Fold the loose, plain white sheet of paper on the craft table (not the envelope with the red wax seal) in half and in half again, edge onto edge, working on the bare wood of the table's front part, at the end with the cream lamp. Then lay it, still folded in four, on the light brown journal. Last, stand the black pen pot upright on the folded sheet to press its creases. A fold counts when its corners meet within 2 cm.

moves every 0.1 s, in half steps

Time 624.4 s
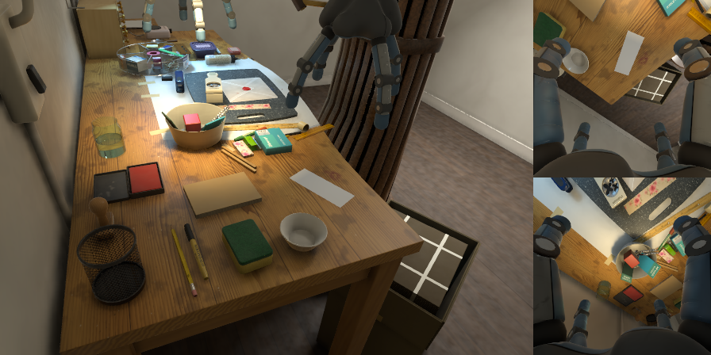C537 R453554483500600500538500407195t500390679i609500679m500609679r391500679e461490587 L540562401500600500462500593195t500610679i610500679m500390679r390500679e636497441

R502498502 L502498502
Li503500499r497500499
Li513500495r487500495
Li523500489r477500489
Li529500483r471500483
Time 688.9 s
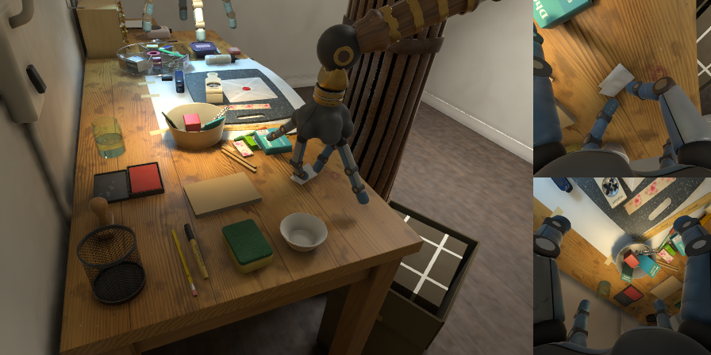C537 R453554483500600500538500407195t500390679i609500679m500609679r391500679e461490587 L531615413495600505573500568024t500522679i643500660m500478678r356500659e622488419

L498516508i502500498m500501500r499500499e485506501
L498514508i501500499r499500499
L499512506i503500497r498500498
L499508504i502500498r499500499
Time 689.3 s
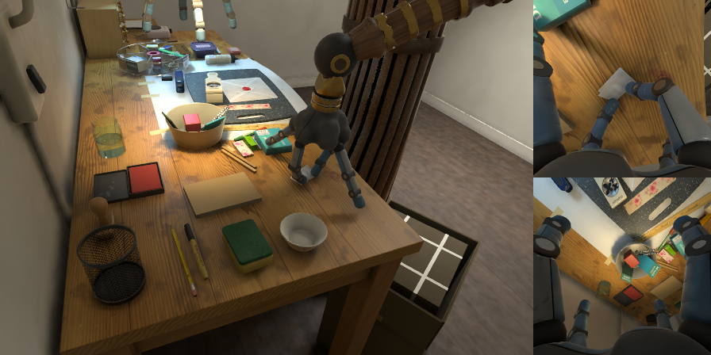C537 R453554483500600500538500407195t500390679i609500679m500609679r391500679e461489587 L531619414495600505573500568023t500521678i642500661m500479678r357500660e620490420

L502506502
L502508502i502500498r499500499
Li502500498
hold
hold
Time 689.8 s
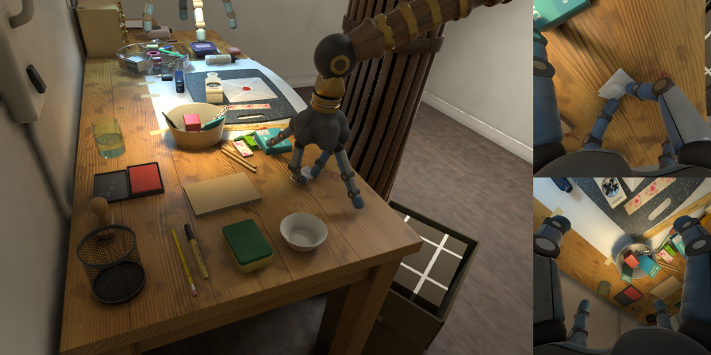C537 R453554483500600500538500407195t500390679i609500679m500609679r391500679e461489587 L531619414495600505573500568022t500521678i640500663m500479678r359500662e620490420

L502498502
L502488500i505500496r497500497
L502484500r496500496
L502482500t500502500m500498500r495500496
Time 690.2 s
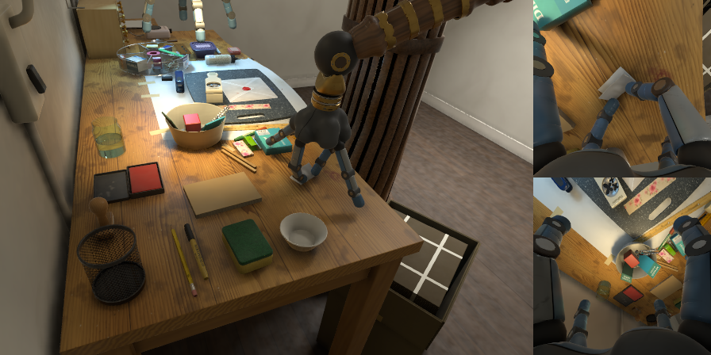C537 R453554483500600500538500407195t500390679i609500679m500609679r391500679e461490587 L531617413495600505573500568023t500521679i642500662m500479678r360500662e621489419

L503482503t500504500i505500496m500496500
L504484501t500504500
Lr495500496
hold
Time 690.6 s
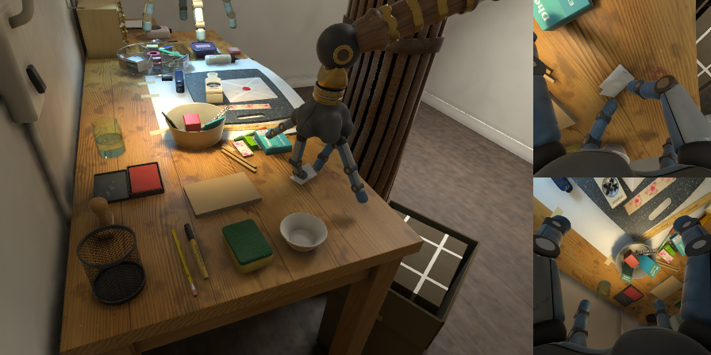C537 R453554483500600500538500407195t500390679i609500679m500609679r391500679e461490587 L531615413495600505573500568030t500525679i646500658m500475678r356500659e622488419

L500498502r498500498
Lm500499500
Lt500498500m500502500
L497506505t500499500i499500501m500501500r501500501
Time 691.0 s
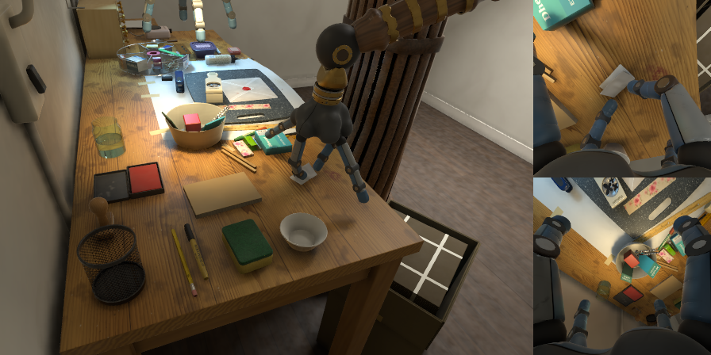C537 R453554483500600500538500407195t500390679i609500679m500609679r391500679e461489587 L531615413495600505573500568031t500525679i646500657m500475678r354500657e622488419

L494514509i497500502r503500502
L494516509i499500500r501500500e484508501
L499514506i499500501m500501500r501500501
L501512504t500498500i502500498r497500498
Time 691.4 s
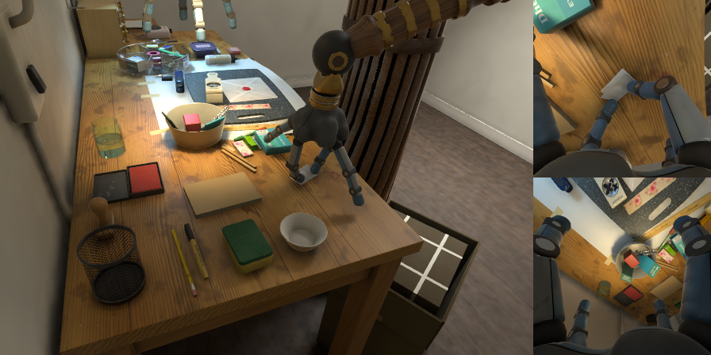C537 R453554483500600500538500407195t500390679i609500679m500609679r391500679e461490587 L530618414495600505573500568029t500524679i644500659m500476678r356500659e620490420

L499508504t500499500i501500500r499500500
L500504502i498500501r502500502
L502508502i498500502r502500502
Li497500503
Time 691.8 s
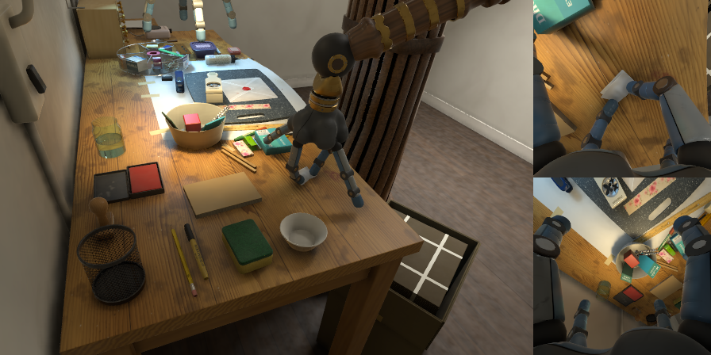C537 R453554483500600500538500407195t500390679i609500679m500609679r391500679e461489587 L530619415495600505573500568027t500523678i643500659m500476678r356500659e619490420

Lr501500501
hold
Li500500499
L502506502i501500499
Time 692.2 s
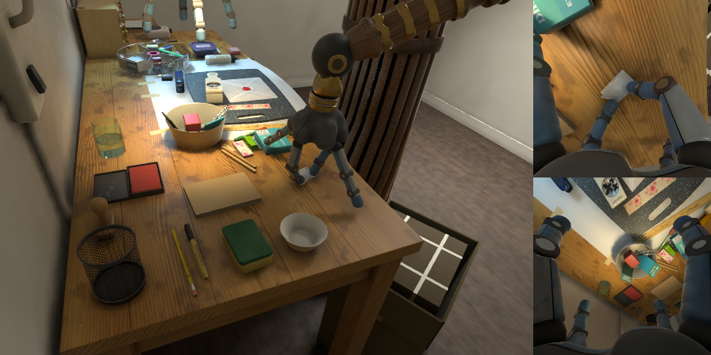C537 R453554483500600500538500407195t500390679i609500679m500609679r391500679e461489587 L530619415495600505573500568027t500523678i642500661m500476678r356500660e619490420

L502498502
L502488502
L502484500i504500496r500500499
L502482498t500502500i505500496m500498500r498500498
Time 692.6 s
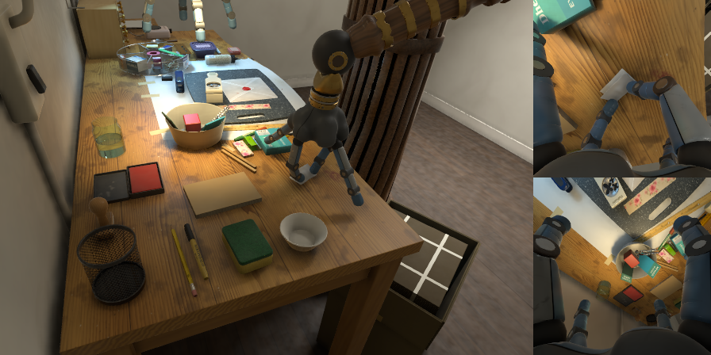C537 R453554483500600500538500407195t500390679i609500679m500609679r391500679e461490587 L530617414495600505573500568027t500523679i641500662m500477678r357500660e620490420

L504484501t500505500m500495500r497500497
L504486501
L502490500i505500496
Lr495500496
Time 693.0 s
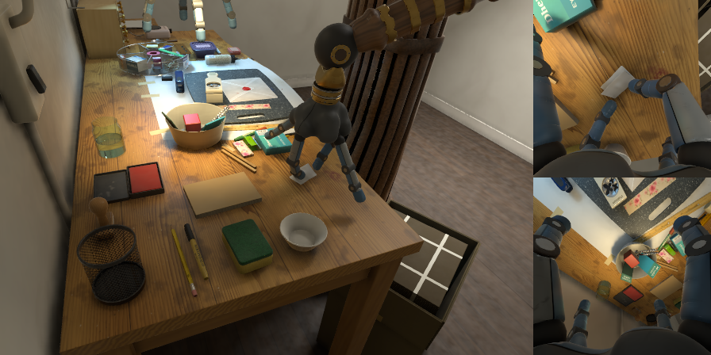C537 R453554483500600500538500407195t500390679i609500679m500609679r391500679e461490587 L530615414495600505573500568036t500528679i644500659m500472678r358500661e622488419

Li502500498
hold
Lt500498500m500502500r499500499
Lt500499500i499500501m500501500r501500501
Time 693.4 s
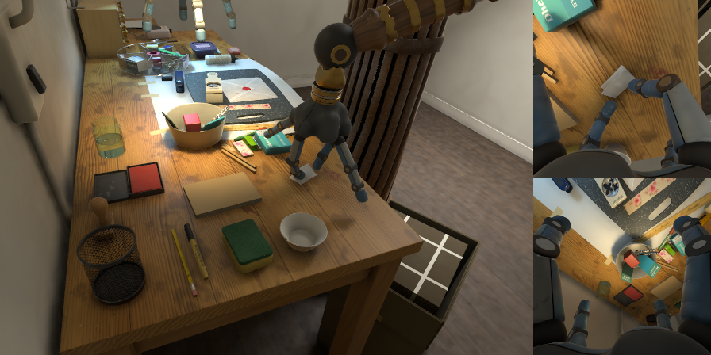C537 R453554483500600500538500407195t500390679i609500679m500609679r391500679e461490587 L530615414495600505573500568035t500527679i646500658m500472679r353500657e622488419

L501500504i497500502r503500503
Lt500496500i500500499m500504500r501500500
L499500504t500499500i499500500m500501500
L500502502i500500501r501500500
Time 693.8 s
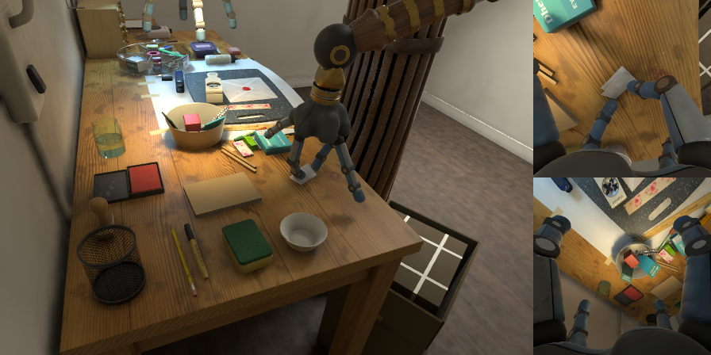C537 R453554483500600500538500407195t500390679i609500679m500609679r391500679e461490587 L530615414495600505573500568031t500525679i644500658m500475679r358500661e621489419

Lt500497500i502500499m500503500r497500497
L499500504t500496500m500504500
Lt500493500i501500499m500507500
L501500504m500505500
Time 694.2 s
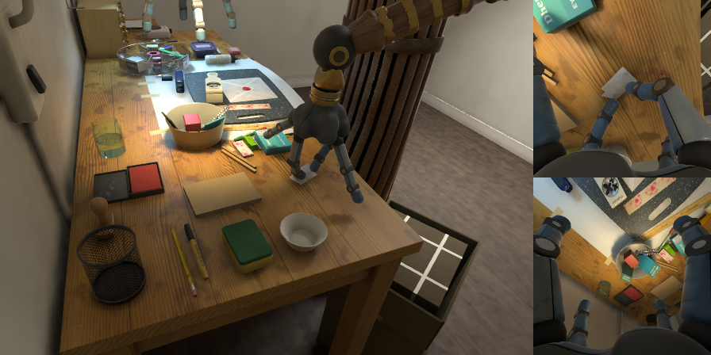C537 R453554483500600500538500407195t500390679i609500679m500609679r391500679e461490587 L530616414495600505573500568022t500520679i646500658m500479679r359500662e621489419

L502502502t500496500m500505500
L499510504t500495500m500505500e488504498
L499516504m500505500e486506499
L499514504t500496500m500505500e487506501
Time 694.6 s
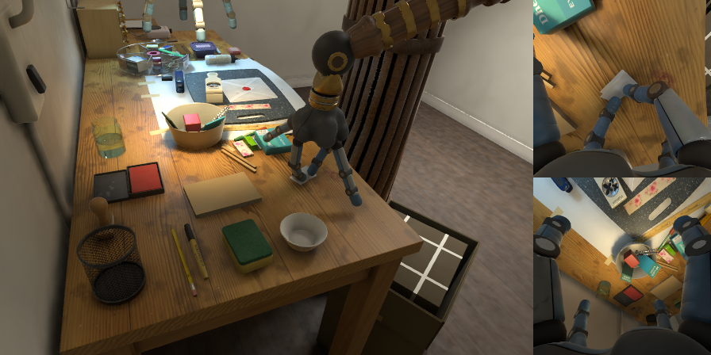C537 R453554483500600500538500407195t500390679i609500679m500609679r391500679e461490587 L530618415495600505573500568011t500515679i646500657m500484679r359500662e620490420

L499508504t500499500i499500501m500502499r496500496
L502506502t500499499i497500502m500502499r497500497
L502508502t500498499i497500503m501502499
L502508502i497500503
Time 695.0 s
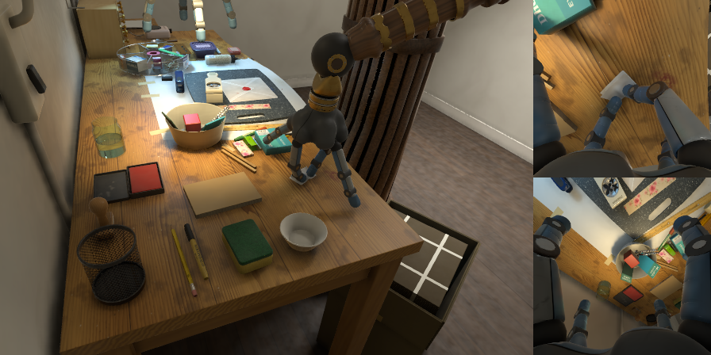C537 R453554483500600500538500407195t500390679i609500679m500609679r391500679e461489587 L529619415495600505573500568009t500514678i644500659m499485678r361500663e619490420

Lr496500497
Li499500501
Li500500499
L502506502i501500499r497500497
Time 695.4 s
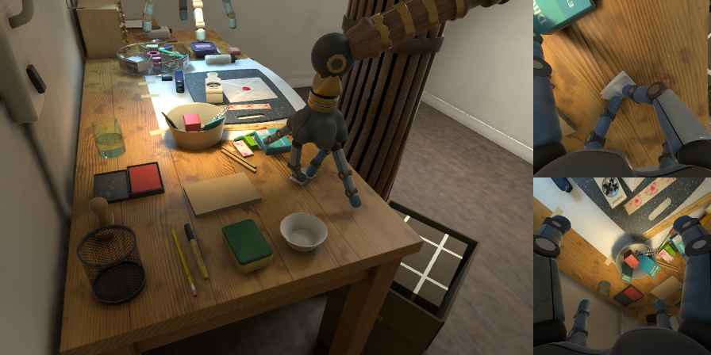C537 R453554483500600500538500407195t500390679i609500679m500609679r391500679e461489587 L529619415495600505573500568008t500514678i642500661m499486678r358500661e619490420

L502496502t500499500i502500498r497500497
L503486503t500503500i503500497m501498500r496500496
L504484501t500505500i505500496m500496500
L502482500t500504501r495500496
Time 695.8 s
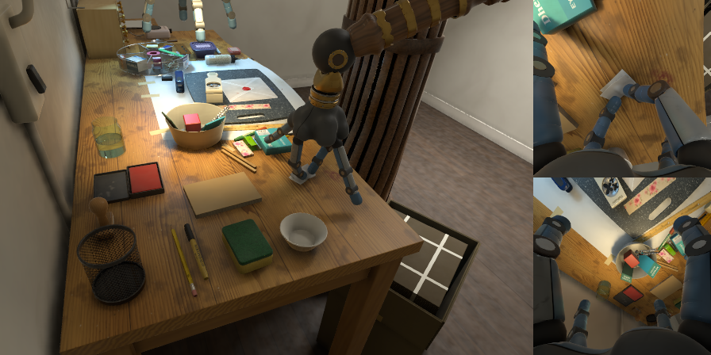C537 R453554483500600500538500407195t500390679i609500679m500609679r391500679e461490587 L530617415495600505573500568013t500517678i641500662m500484678r359500662e620489420

L504484501t500506501i503500497m500493501
L504484501t500503500i505500496m500496500r495500496
Lt500506500m500493501
Lm500495500
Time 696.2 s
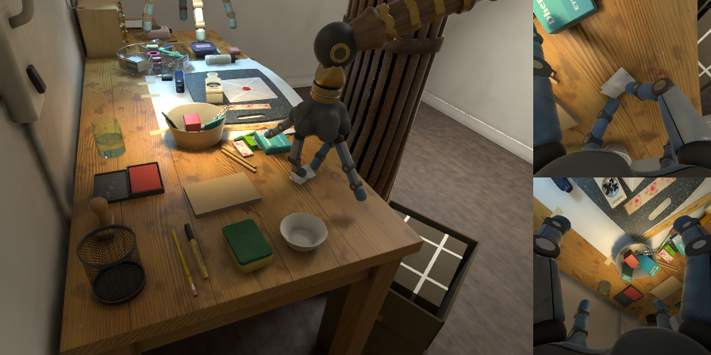C537 R453554483500600500538500407195t500390679i609500679m500609679r391500679e461490587 L530614414495600505573500568025t500522679i644500660m500478679r355500659e622488419

hold
Lr498500498
hold
Lt500503500m500497500
hold
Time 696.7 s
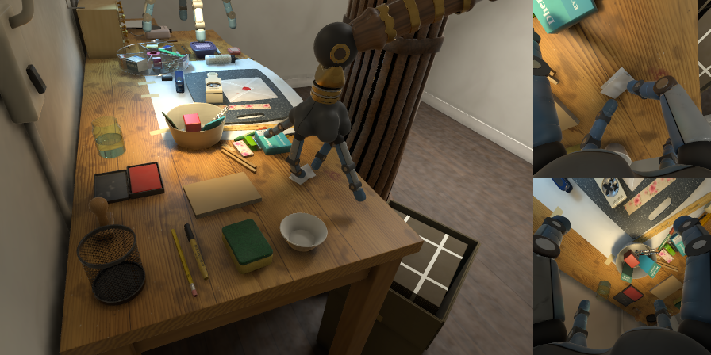C537 R453554483500600500538500407195t500390679i609500679m500609679r391500679e461490587 L530614414495600505573500568032t500526679i645500659m500474678r356500659e622488419

hold
hold
Lt500503500m500497501
Lm500497500
hold
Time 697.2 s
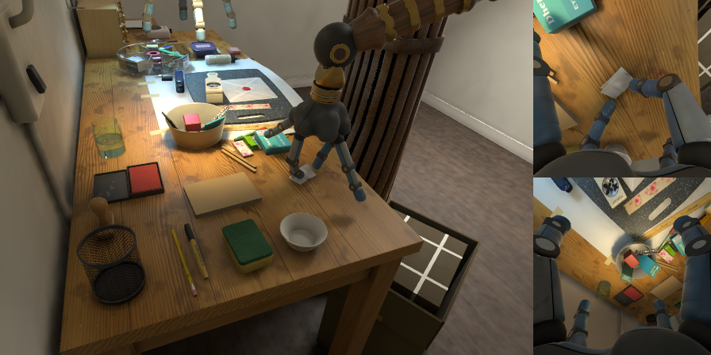C537 R453554483500600500538500407195t500390679i609500679m500609679r391500679e461490587 L530614414495600505573500568040t500530679i645500659m500470679r356500659e622488419

hold
Lt500502500m500498500
Lt500503500m500497500
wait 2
Lt500502500m500497500
Lt500503500m500497500
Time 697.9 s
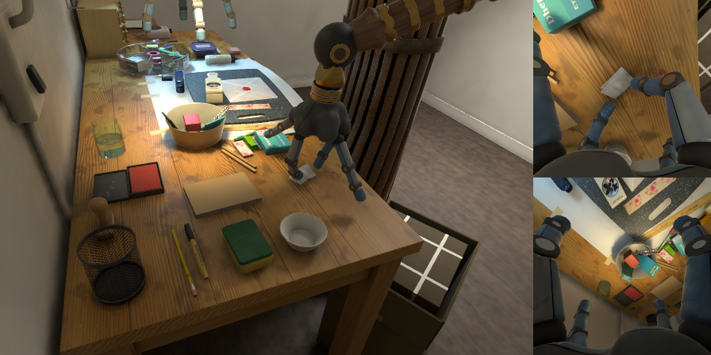C537 R453554483500600500538500407195t500390679i609500679m500609679r391500679e461490587 L530614414495600505573500568046t500533679i645500659m500467679r356500659e622488419

hold
hold
Lt500502500m500497500
Lt500503500m500497500
hold
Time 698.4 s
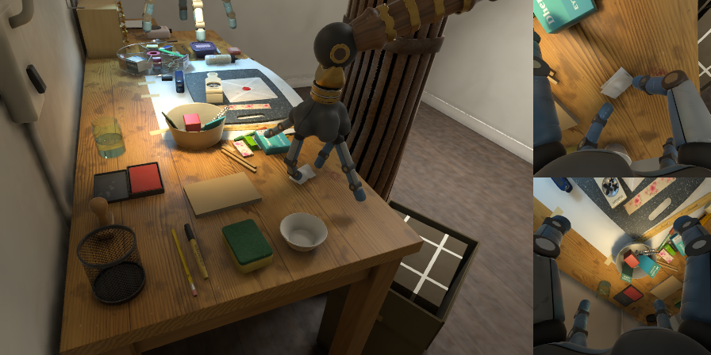C537 R453554483500600500538500407195t500390679i609500679m500609679r391500679e461490587 L530614414495600505573500568054t500537679i645500659m500463679r356500659e622488419

hold
Lt500502500m500497500
Lt500503500m500497500
hold
hold
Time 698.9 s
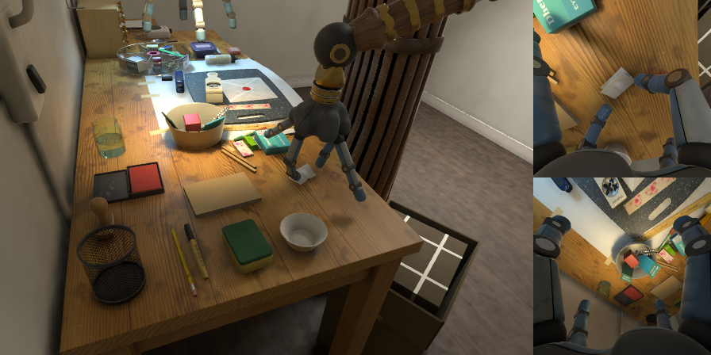C537 R453554483500600500538500407195t500390679i609500679m500609679r391500679e461490587 L530614414495600505573500568062t500541679i645500659m500459679r356500659e622488419

Lt500502500m500497500
Lt500503500m500497500
hold
hold
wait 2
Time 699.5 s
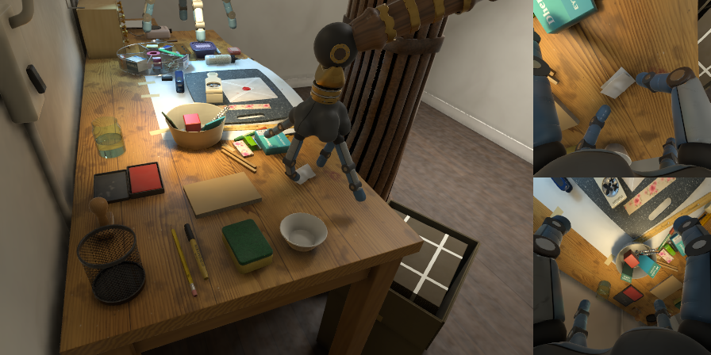C537 R453554483500600500538500407195t500390679i609500679m500609679r391500679e461490587 L530614414495600505573500568068t500544679i645500659m500457679r356500659e622488419

L489504512t500502500m500498500
L481510521502500502500
L484512517m500498500
L494512509t500499500m500500501
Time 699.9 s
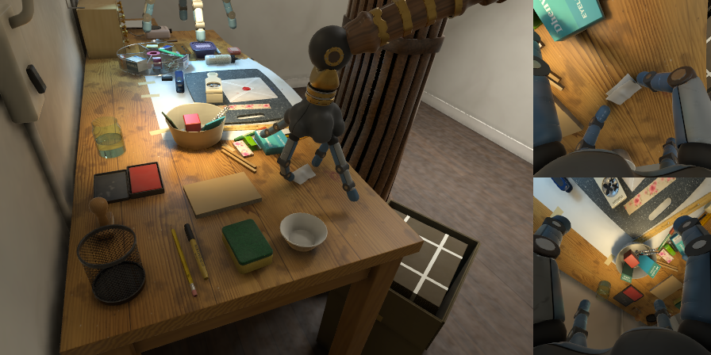C537 R453554483500600500538500407195t500390679i609500679m500609679r391500679e461490587 L527617417494600506573500568071t500546679i645500659m500455679r356500659e619491420

L499510506m500501500e486504497
L499510504m500501500
hold
L499500504
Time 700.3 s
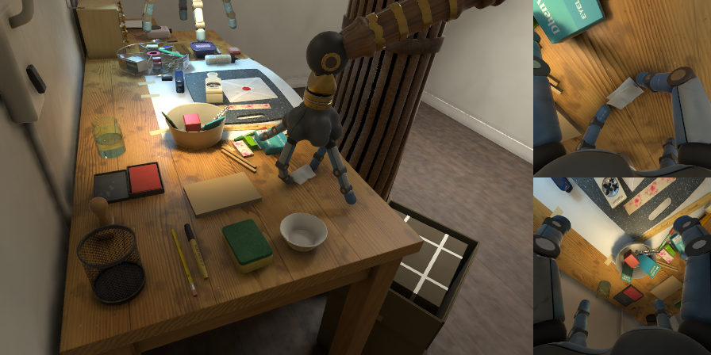C537 R453554483500600500538500407195t500390679i609500679m500609679r391500679e461490587 L527619417494600506573500568069t500544679i645500659m500456679r356500659e618491420

hold
Lt500498499i501500499m500502499r498500498
Lt500497499i499500501m500504499r501500500
Li497500502r502500502
Li497500503r502500502
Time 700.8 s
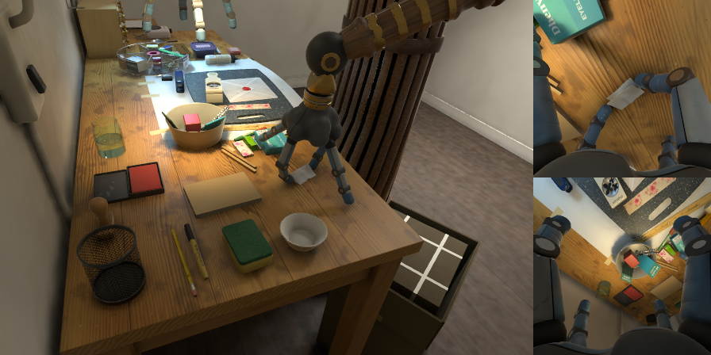C537 R453554483500600500538500407195t500390679i609500679m500609679r391500679e461490587 L526619418494600506573500568063t500542678i642500661m500459678r360500663e618491420

Lt500499500i497500502m500502500r501500500
Lt500499500i495500504
Lt500499500r501500500
Lt500500501i506500495m500500501r493500494
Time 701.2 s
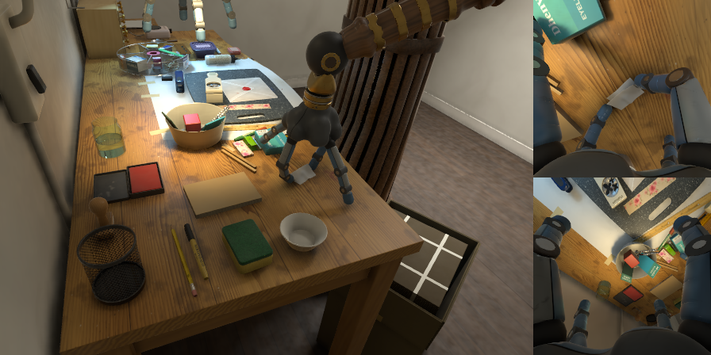C537 R453554483500600500538500407195t500390679i609500679m500609679r391500679e461490587 L527619418494600506573500568061t500541678i638500664m500460678r361500663e618491420

Lt500499500i507500494m500501500r494500495
Li502500498m500503500r499500500
Lt500498499i496500503r505500504
Li493500505m500503499r507500506
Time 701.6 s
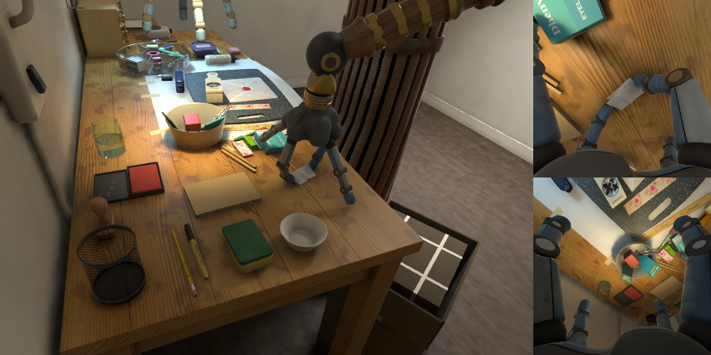C537 R453554483500600500538500407195t500390679i609500679m500609679r391500679e461490587 L527619418494600506573500568058t500540678i641500662m500462678r359500662e618491420

Li494500505r504500503
Lt500499500r504500503
Li497500502r504500503
hold
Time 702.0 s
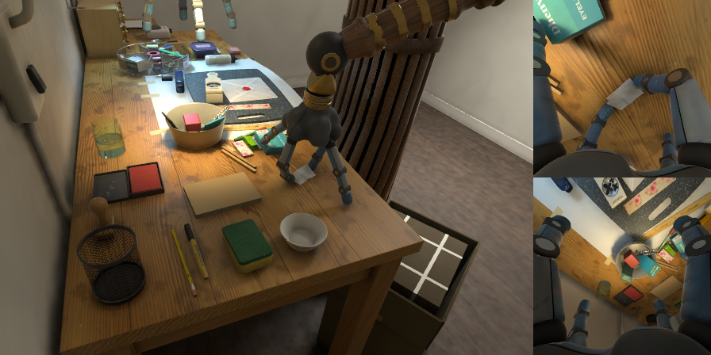C537 R453554483500600500538500407195t500390679i609500679m500609679r391500679e461490587 L527619418494600506573500568056t500539678i635500666m500463678r364500666e618491420

hold
Lm500501500
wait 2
L502492502t500499500i500500501
L502486502
L502472502
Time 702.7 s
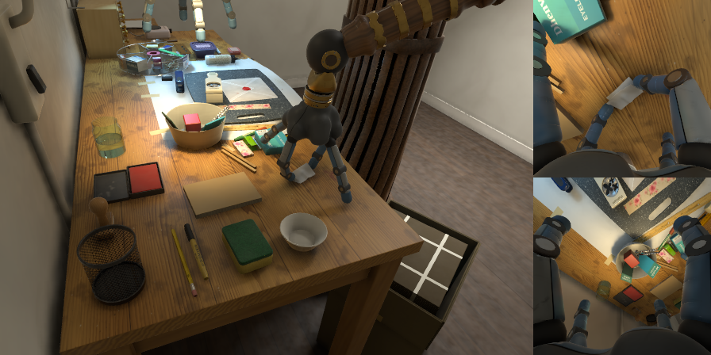C537 R453554483500600500538500407195t500390679i609500679m500609679r391500679e461490587 L527618418494600506573500568055t500538678i635500666m500464678r366500667e618491420

L502460500i501500499m500501500
L502454500t500499500i503500498
L500458502
L500474502i500500499m500501500e499490487
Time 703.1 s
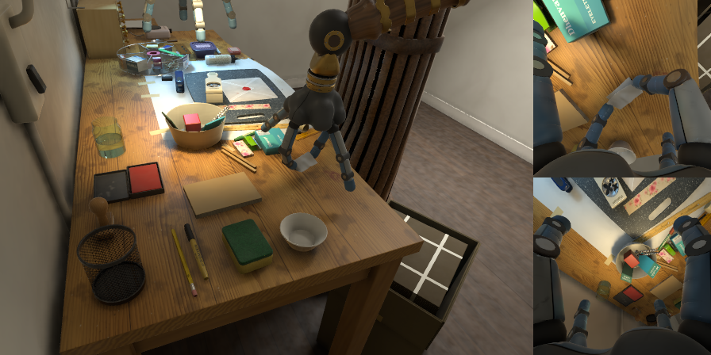C537 R453554483500600500538500407195t500390679i609500679m500609679r391500679e461490587 L527609418494600506573501568054t500537678i638500665m500464678r366500667e622488419

Lt500499500i501500499
Li500500499m500501500
Li498500501
Lt500499500m500502500
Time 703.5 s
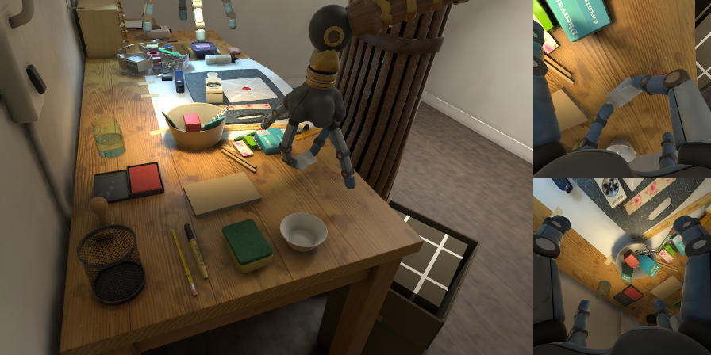C537 R453554483500600500538500407195t500390679i609500679m500609679r391500679e461490587 L526608417494600506573500568052t500537678i636500665m500465678r366500667e622487418

hold
Le502518521
Lt500499500e508532539
Lm500501500e507534542
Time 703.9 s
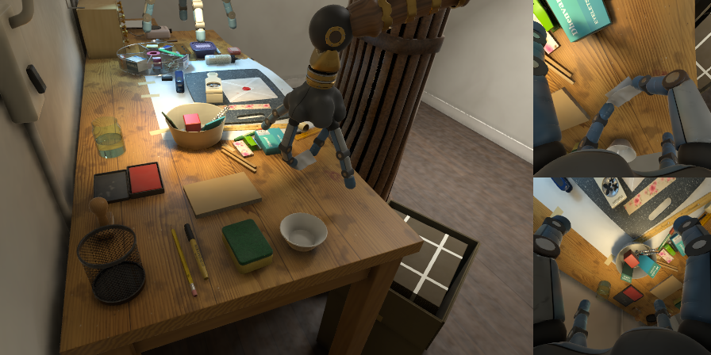C537 R453554483500600500538500407195t500390679i609500679m500609679r391500679e461490587 L527608417494600506573500568050t500536678i634500666m500466678r366500667e623490422

Lt500499500e505532542
Lt500499500m500502500e501532543
Le499532543
Lt500500501i507500495m500498501r493500495e499530543
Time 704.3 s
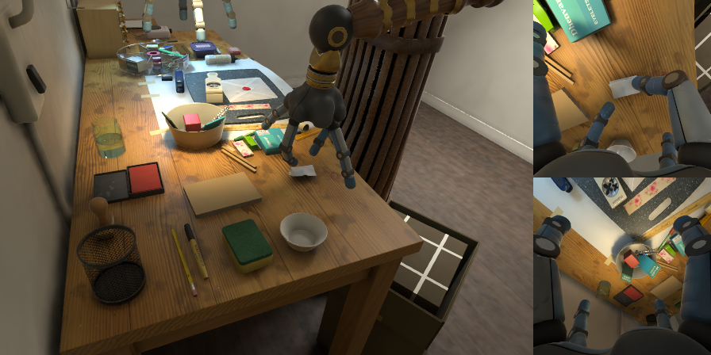C537 R453554483500600500538500407195t500390679i609500679m500609679r391500679e461490587 L526608417494600506573500568048t500535678i634500666m500468678r365500667e625497432

Li510500492r488500491e497530544
Li510500492e495530544
Li507500495e493528543
Le490528545
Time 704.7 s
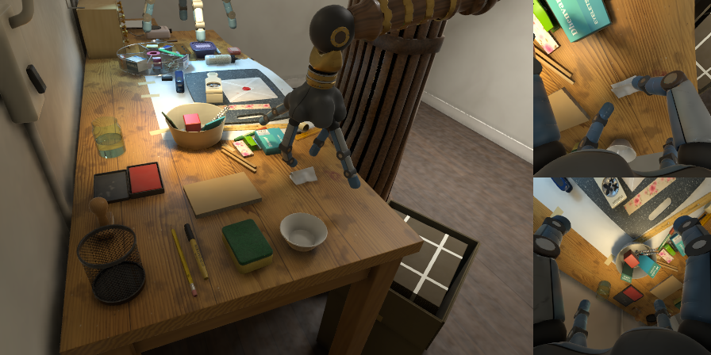C537 R453554483500600500538500407195t500390679i609500679m500609679r391500679e461490587 L526608417494600506573500568051t500535679i646500658m500465679r356500659e625503441

Le488526545
Le487526542
Le485526542
Le483524543
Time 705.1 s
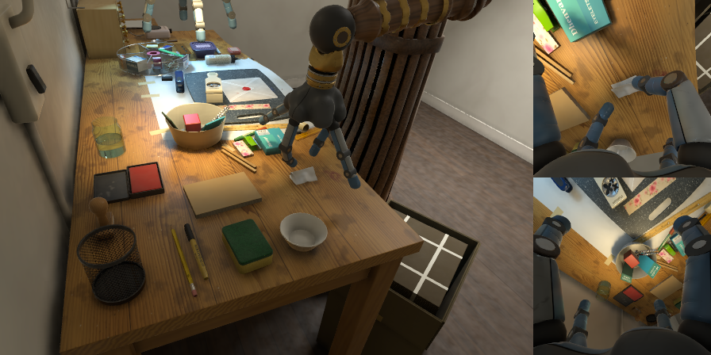C537 R453554483500600500538500407195t500390679i609500679m500609679r391500679e461490587 L526608417494600506573500568051t500535679i646500657m500465679r356500659e624508451

L501498504e481522543
Le481522541
Le479522541
Le477520540
